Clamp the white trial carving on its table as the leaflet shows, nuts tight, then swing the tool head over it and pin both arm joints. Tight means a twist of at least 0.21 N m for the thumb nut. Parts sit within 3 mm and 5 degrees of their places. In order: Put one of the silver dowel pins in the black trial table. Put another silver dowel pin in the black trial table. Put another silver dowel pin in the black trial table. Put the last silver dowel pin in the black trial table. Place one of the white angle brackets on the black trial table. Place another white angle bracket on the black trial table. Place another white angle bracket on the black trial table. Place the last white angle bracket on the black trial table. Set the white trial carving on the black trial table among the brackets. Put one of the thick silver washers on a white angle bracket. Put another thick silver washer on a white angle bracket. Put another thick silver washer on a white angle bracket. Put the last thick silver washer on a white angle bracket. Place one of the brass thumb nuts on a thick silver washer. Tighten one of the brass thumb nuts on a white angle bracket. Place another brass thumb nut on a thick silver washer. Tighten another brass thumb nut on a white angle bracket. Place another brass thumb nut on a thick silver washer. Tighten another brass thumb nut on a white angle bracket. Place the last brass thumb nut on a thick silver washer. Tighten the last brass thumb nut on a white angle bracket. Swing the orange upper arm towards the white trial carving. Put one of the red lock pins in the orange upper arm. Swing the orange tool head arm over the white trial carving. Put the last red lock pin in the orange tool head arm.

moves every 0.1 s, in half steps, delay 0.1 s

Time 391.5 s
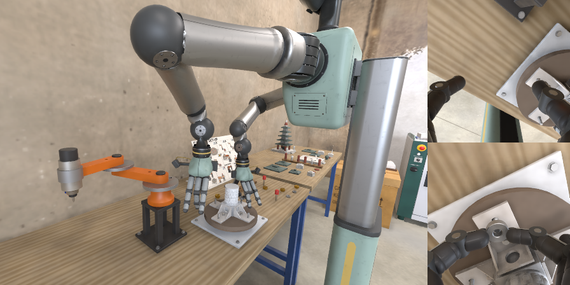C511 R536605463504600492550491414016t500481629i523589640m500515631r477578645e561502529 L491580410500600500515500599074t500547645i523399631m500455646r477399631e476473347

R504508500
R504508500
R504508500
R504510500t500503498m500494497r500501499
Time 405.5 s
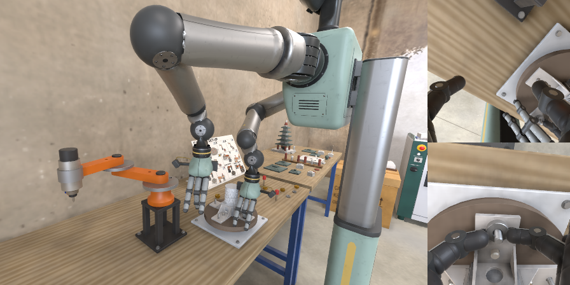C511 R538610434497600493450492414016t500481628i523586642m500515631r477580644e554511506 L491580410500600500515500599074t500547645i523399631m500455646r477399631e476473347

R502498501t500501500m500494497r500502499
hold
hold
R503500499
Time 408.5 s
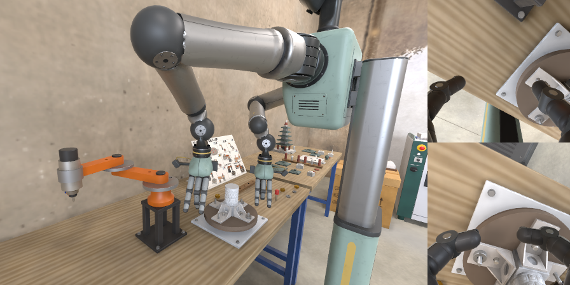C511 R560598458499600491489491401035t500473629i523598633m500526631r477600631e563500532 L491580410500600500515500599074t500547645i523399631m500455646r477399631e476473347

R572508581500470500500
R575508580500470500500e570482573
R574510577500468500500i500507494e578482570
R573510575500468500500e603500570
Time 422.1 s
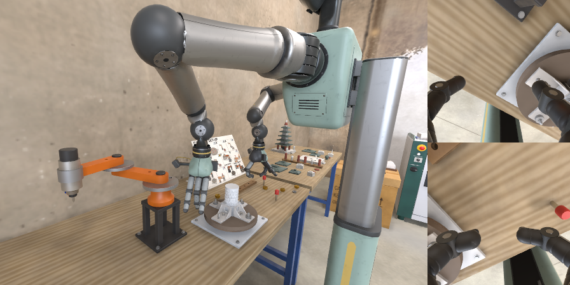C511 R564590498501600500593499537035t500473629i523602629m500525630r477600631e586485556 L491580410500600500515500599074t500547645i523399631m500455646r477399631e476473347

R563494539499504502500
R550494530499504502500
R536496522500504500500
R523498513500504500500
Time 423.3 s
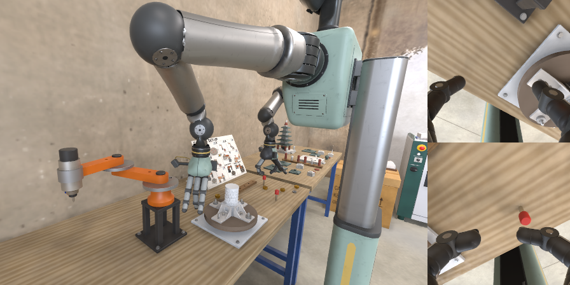C511 R571590501499600499594501534035t500473629i523602629m500525630r477600631e598484559 L489579407499600500515500599074t500547645i523399631m500455646r477399631e472473343

B500548500
B499548501
B499540500
B500526500
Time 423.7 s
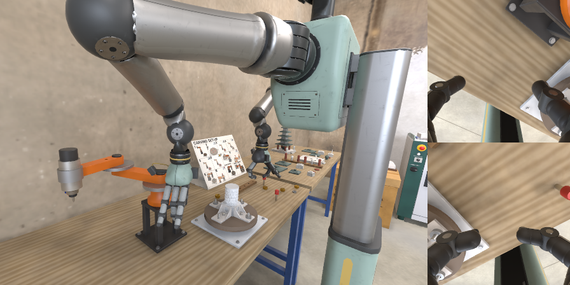C511 R555589482501600500594499534035t500473629i523602629m500525630r477600631e585484543 L473580387500600501515499599074t500547645i523399631m500455646r477399631e460473327

B500510500
hold
hold
hold
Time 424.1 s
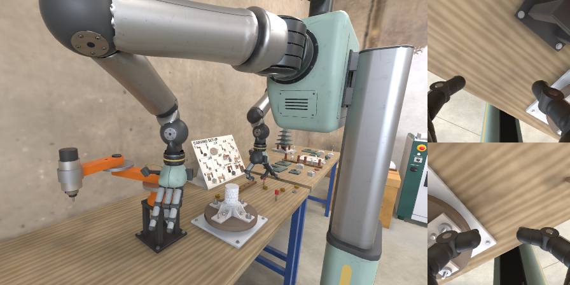C511 R557590483500600499594500534035t500473629i523602629m500525630r477600631e585484542 L474579389499600500515500599074t500547645i523399631m500455646r477399631e457473326

hold
hold
hold
hold
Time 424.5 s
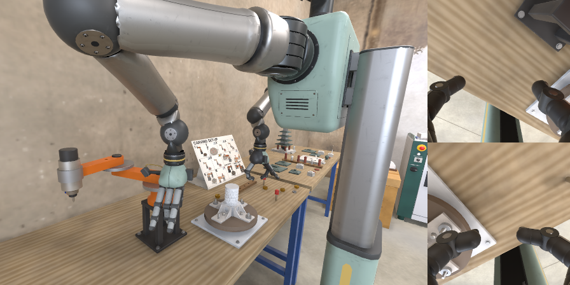C511 R555589482500600500594500534035t500473629i523602629m500525630r477600631e584484542 L473580388500600501515499599074t500547645i523399631m500455646r477399631e458473325

hold
hold
R503482499
R504466500
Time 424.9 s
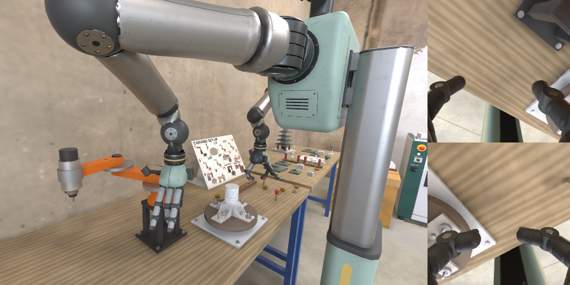C511 R556587482500600500594500534035t500473629i523602629m500525630r477600631e584483542 L473580388500600500515500599074t500547645i523399631m500455646r477399631e458473325

R518458510
R539460521501500498500
R561482538502500496500
R577506554
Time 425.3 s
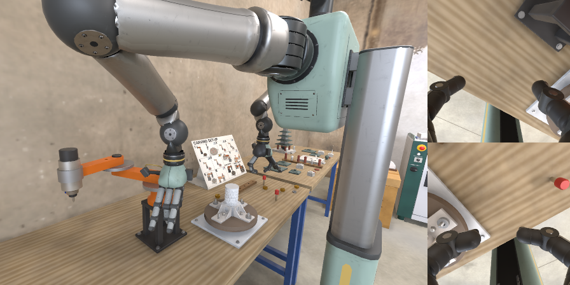C511 R563581487501600501594499534035t500473629i523602629m500525630r477600631e594478545 L473580388500600501515500599074t500547645i523399631m500455646r477399631e458473325

R587524557499500497500
R591532555e650514494
R591534555502500496500e657522481
R592534557e650512464
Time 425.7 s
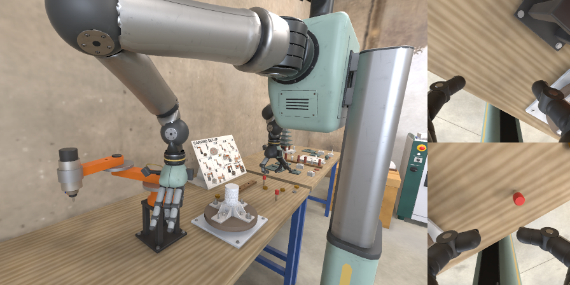C511 R584588501504600501594496534035t500473629i523602629m500525630r477600631e627481544 L474579388500600500515500599074t500547645i523399631m500455646r477399631e458473325

R590532556502500496500
R588530556
R587530557501498498500
R585532556
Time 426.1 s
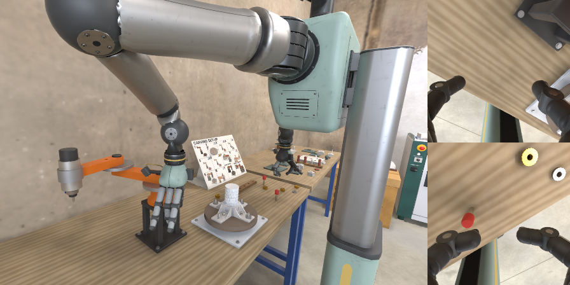C511 R604595513506600501594494534035t500473629i523602629m500525630r477600631e653478534 L474579388500600500515500599074t500547645i523399631m500455646r477399631e458473325

R584536558504500497500
R583540557
R573548550501500498500
R559558537501500498500
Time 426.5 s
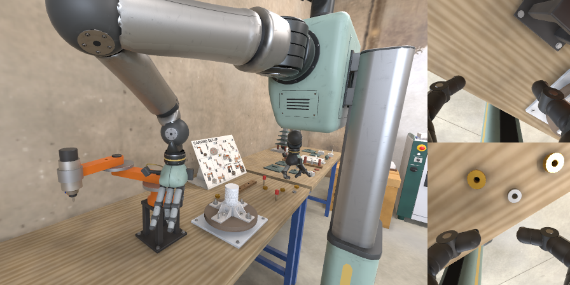C511 R619604524507600502594493534035t500473629i523602629m500525630r477600631e664475527 L474579388500600500515500599074t500547645i523399631m500455646r477399631e458473325

R536560522
R515556506501500498500
R503544499
R500530496
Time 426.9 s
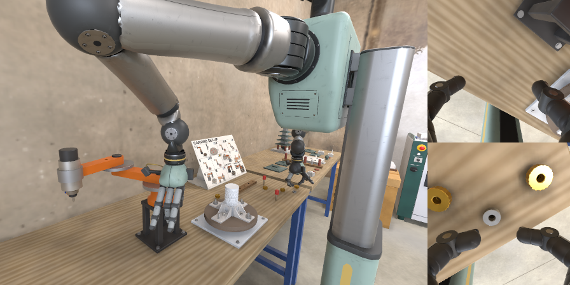C511 R624617527508600502594491534035t500473629i523602629m500525630r477600631e658480531 L473579388500600500515500599074t500547645i523399631m500455646r477399631e458473325

R501514498
hold
hold
hold
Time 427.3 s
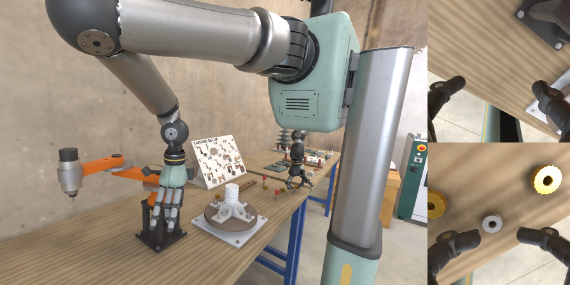C511 R624618527508600503594491534035t500473629i523602629m500525630r477600631e656481532 L474579388500600500515500599074t500547645i523399631m500455646r477399631e458473325

hold
hold
R499498497
hold
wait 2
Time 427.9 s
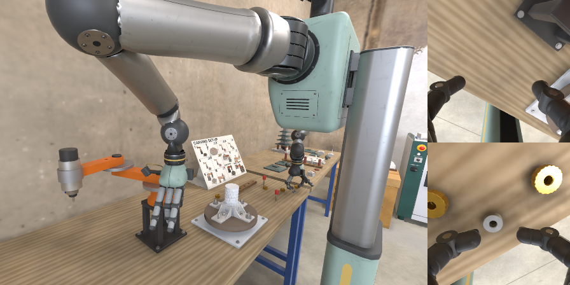C511 R623618527508600503594491534035t500473629i523602629m500525630r477600631e656481532 L474579388500600500515500599074t500547645i523399631m500455646r477399631e458473325

R499502497
R498506499
R498510499
R499510497e498510499
R499510497502500501500
